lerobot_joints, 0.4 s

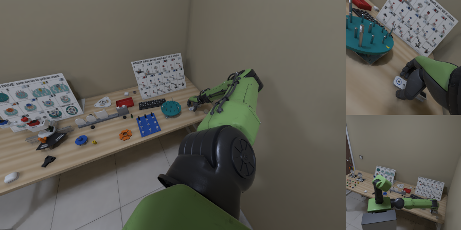R joints -54 84 69 4 107, 296 -677 15, 1 -1 -100, 88 -48 2, 44, tips 15 18 125, 24 76 126, 6 77 126, -10 40 66. Torso joints 724. Base. Head -58 50. Camera 90 -64 675, 34 -54 -77, -85 -53 0
{"j1.pos": -53.9, "j2.pos": 83.8, "j3.pos": 68.7, "j4.pos": 3.6, "j5.pos": 106.8, "grip.pos": 45, "thumb_x.pos": 14.9, "thumb_y.pos": 17.9, "thumb_z.pos": 124.5, "index_x.pos": 24.0, "index_y.pos": 76.2, "index_z.pos": 125.9, "middle_x.pos": 6.1, "middle_y.pos": 76.7, "middle_z.pos": 125.6, "ring_x.pos": -10.1, "ring_y.pos": 40.4, "ring_z.pos": 66.1, "t1.pos": 723.7, "forward.pos": 0.0, "left.pos": 0.0, "turn_left.pos": 0.0, "pan.pos": -57.9, "tilt.pos": 50.0}

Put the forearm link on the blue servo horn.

{"j1.pos": -54.2, "j2.pos": 84.0, "j3.pos": 68.8, "j4.pos": 3.6, "j5.pos": 107.0, "grip.pos": 30, "thumb_x.pos": 14.9, "thumb_y.pos": 24.4, "thumb_z.pos": 124.5, "index_x.pos": 24.0, "index_y.pos": 66.2, "index_z.pos": 125.9, "middle_x.pos": 6.1, "middle_y.pos": 67.7, "middle_z.pos": 125.6, "ring_x.pos": -10.1, "ring_y.pos": 40.4, "ring_z.pos": 65.8, "t1.pos": 723.4, "forward.pos": -0.2, "left.pos": 0.0, "turn_left.pos": 0.0, "pan.pos": -57.9, "tilt.pos": 50.0}
